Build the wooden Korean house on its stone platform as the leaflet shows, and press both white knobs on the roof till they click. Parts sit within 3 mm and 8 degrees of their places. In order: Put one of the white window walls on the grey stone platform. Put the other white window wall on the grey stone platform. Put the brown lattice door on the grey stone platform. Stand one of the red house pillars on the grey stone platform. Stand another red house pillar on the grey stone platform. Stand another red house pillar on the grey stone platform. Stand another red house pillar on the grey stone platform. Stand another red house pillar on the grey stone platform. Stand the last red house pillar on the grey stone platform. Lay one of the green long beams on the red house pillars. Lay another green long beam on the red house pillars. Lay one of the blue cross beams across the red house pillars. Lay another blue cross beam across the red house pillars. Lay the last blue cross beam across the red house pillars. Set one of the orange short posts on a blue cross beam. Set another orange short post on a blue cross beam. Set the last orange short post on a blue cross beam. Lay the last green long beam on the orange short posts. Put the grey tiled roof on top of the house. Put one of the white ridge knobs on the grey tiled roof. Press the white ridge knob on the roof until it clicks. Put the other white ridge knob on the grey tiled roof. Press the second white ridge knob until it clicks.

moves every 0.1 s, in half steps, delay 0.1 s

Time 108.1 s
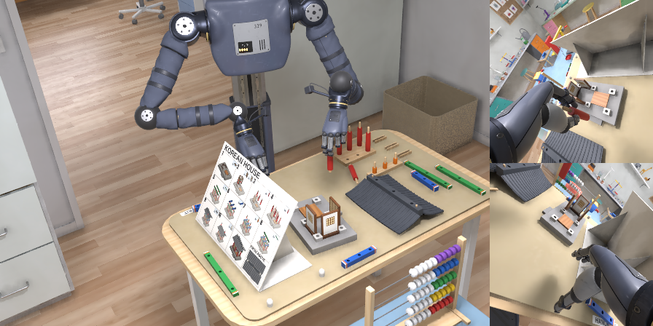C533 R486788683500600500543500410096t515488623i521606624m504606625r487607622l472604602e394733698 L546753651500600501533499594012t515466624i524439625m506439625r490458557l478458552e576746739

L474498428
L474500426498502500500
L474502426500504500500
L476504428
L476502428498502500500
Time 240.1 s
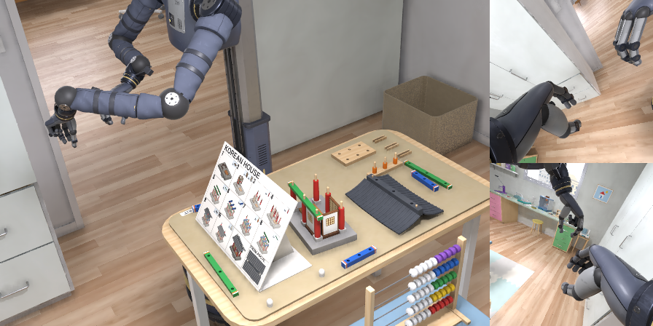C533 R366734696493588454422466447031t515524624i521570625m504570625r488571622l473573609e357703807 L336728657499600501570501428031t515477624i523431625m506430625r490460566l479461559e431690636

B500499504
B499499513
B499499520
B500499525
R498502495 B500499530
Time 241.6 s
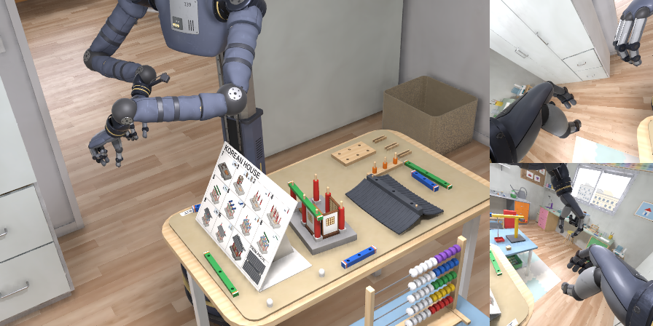C533 R394733666512588455450466420031t515524624i521570625m504570625r488571622l473573609e341703766 L381727618499600500592501462031t515477624i523431625m506430625r490460566l479461559e473691634

L502500499 B500499577
B500499579
B500499580
B500499582
B500499584
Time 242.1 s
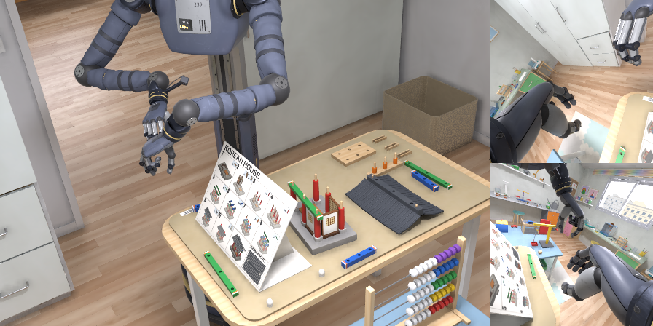C533 R420733652525588460475466409031t515524624i521570625m504570625r488571622l473573609e340703733 L422727603499600500600501490031t515477624i523431625m506430625r490460566l479461559e505690645

B501499586
B501499587
B500499587
B500499586
B501499585
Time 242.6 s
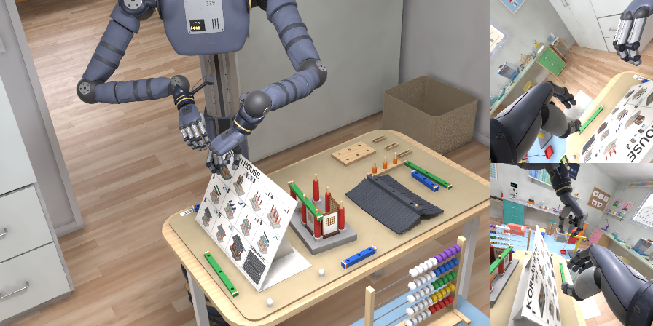C533 R452733647536588470506466406031t515524624i521570625m504570625r488571622l473573609e351703698 L470728601499600499597501523031t515477624i523431625m506430625r490460566l479461559e535691666

B501499585
B501499584
B501499582
B501499580
B500499578
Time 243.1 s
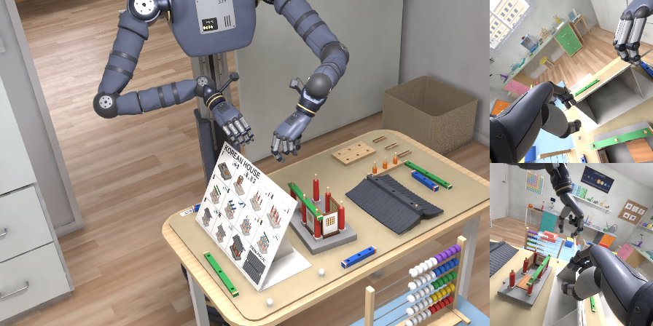C533 R484733651544588483534466412031t515524624i521570625m504570625r488571622l473573609e371703669 L515727613499600499586501552031t515477624i523431625m506430625r490460566l479461559e556691696

B500499574
B501499570
B501499567
B501499565
B501499560
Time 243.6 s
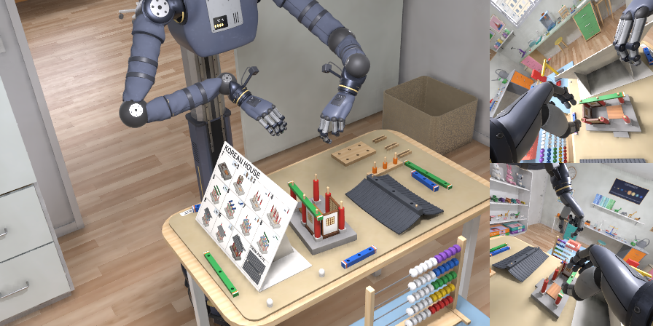C533 R508733663547588495557466425031t515524624i521570625m504570625r488571622l473573609e396703650 L548727635500600499569501573031t515477624i523431625m506430625r490460566l479461559e566691726

B501499555
L497500501 B501499550
B501499545
B501499540
R498500499 B501499535
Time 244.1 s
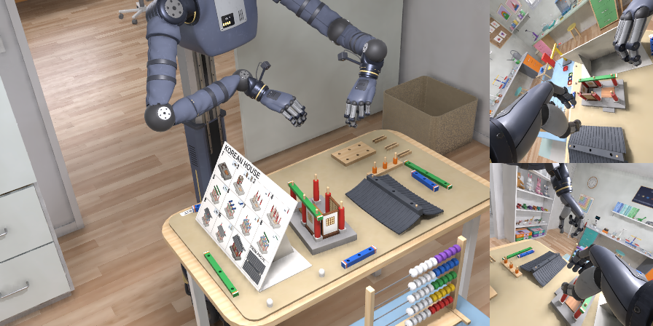C533 R524733675547588504570466437031t515524624i521570625m504570625r488571622l473573609e417703640 L568727655500600499554501584031t515477624i523431625m506430625r490460566l479461559e568691749

R498500499 B500499530
B500499525
L499498499 B501499518
R497500500500502500500 L497498497 B501498512
B500498507
